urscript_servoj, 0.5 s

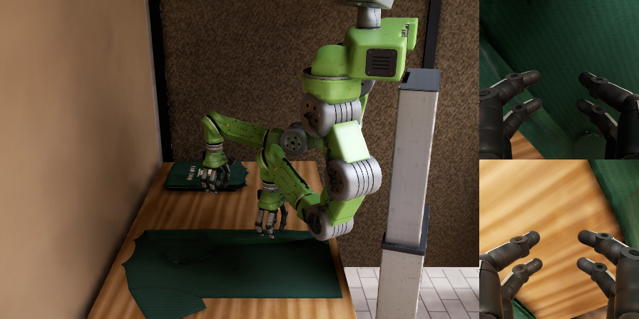R joints -1 10 49 43 135 127 57, 579 -186 936, 0 0 -100, 20 98 0, 42, tips 18 -29 147, 18 29 146, -18 29 147, -18 -29 147. L joints -41 -35 51 94 55 -142 -5, 293 11 910, -1 0 -100, 19 98 0, 42, tips 18 29 147, 18 -29 147, -18 -29 147, -18 29 147. Torso joints 798. Base. Camera -154 1357 1731, 35 -86 -37, -93 -37 -3
servoj([-0.0239, 0.1707, 0.8532, 0.7522, 2.3533, 2.2183, 1.0035]) # right
rq_move(170) # right
set_thumb([0.018, -0.029, 0.147]) # right
set_index([0.018, 0.029, 0.146]) # right
set_middle([-0.018, 0.029, 0.147]) # right
set_ring([-0.018, -0.029, 0.147]) # right
servoj([-0.7201, -0.6161, 0.8903, 1.6357, 0.9664, -2.4703, -0.0836]) # left
rq_move(170) # left
set_thumb([0.018, 0.029, 0.147]) # left
set_index([0.018, -0.029, 0.147]) # left
set_middle([-0.018, -0.029, 0.147]) # left
set_ring([-0.018, 0.029, 0.147]) # left
set_torso([0.798])
set_base([0.000, 0.000, 0.0000])

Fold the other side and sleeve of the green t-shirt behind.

servoj([-0.0290, -0.0504, 0.9915, 0.8389, 2.3514, 2.2245, 0.9341]) # right
set_thumb([0.019, -0.028, 0.147]) # right
servoj([-0.5209, -0.4754, 0.8071, 1.5817, 0.9561, -2.4588, -0.2264]) # left
set_torso([0.796])
set_base([0.000, 0.000, -0.0004])
